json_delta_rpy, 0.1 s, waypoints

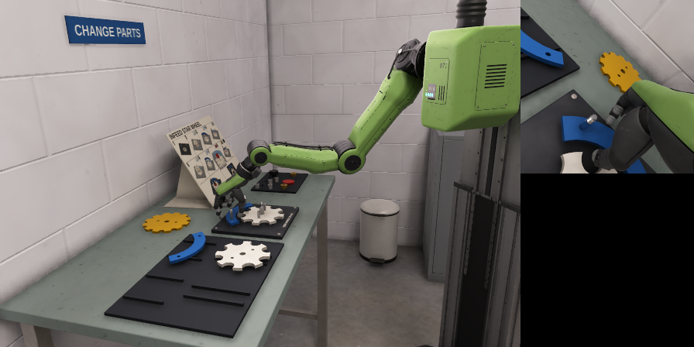R 623 -294 27, -4 -3 -100, 94 -33 -3, 26, tips 15 19 124, 15 77 125, 6 44 71, -10 40 64. Base. Camera 805 878 512, -23 -93 -29, -97 25 -5

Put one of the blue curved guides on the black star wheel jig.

{"arm": {"position": {"x": 0.0, "y": -0.3, "z": 7.3}, "rotation": {"roll": -0.6, "pitch": 0.0, "yaw": 0.0}, "grip": 0.25, "thumb": {"thumb_x": -0.6, "thumb_y": -0.3, "thumb_z": 0.0}, "index": {"index_x": 0.0, "index_y": -2.3, "index_z": 0.0}, "middle": {"middle_x": 0.0, "middle_y": -0.6, "middle_z": 3.1}, "ring": {"ring_x": 0.0, "ring_y": 0.7, "ring_z": 1.1}}, "base": {"forward": 0.1, "left": 0.0, "turn_left": 0.0}}
